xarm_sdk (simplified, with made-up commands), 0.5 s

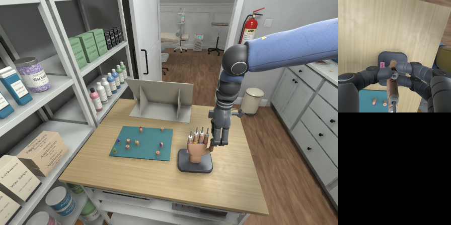R 608 -224 1048, -5 2 -100, -100 9 5, 6, tips 0 -16 158, 15 11 159, -15 15 160. Camera 143 -9 1568, 79 -2 -61, -3 -100 0
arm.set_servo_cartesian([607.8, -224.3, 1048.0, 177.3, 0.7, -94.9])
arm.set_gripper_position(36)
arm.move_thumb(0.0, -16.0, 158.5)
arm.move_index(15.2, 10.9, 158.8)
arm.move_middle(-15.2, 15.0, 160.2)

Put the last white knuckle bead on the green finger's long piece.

arm.set_servo_cartesian([608.0, -224.4, 1036.5, 177.4, 0.7, -95.0])
arm.set_gripper_position(0)
arm.move_thumb(0.0, -13.8, 157.1)
arm.move_index(15.2, 11.6, 158.6)
arm.move_middle(-15.2, 10.7, 158.5)
